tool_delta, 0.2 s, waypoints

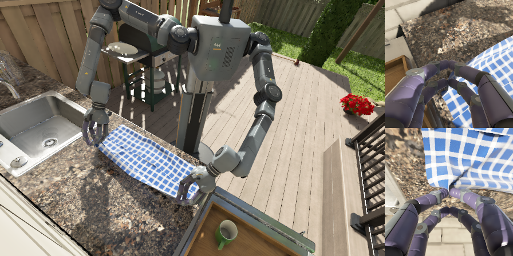R -401 759 613, -17 88 -44, 93 -1 -38, 0, tips 22 -9 177, 22 11 177, -22 8 177, -22 -6 177. L 70 756 340, -54 79 -30, -50 -1 87, 0, tips 22 6 177, 22 -7 178, -22 -11 176, -22 8 177. Camera 864, 10 69 71, 99 -14 0

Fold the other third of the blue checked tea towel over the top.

R500500500500500500501t500510496i500487495m500488495r500512495 L500500500t500482491i500527485m500524489r500475486
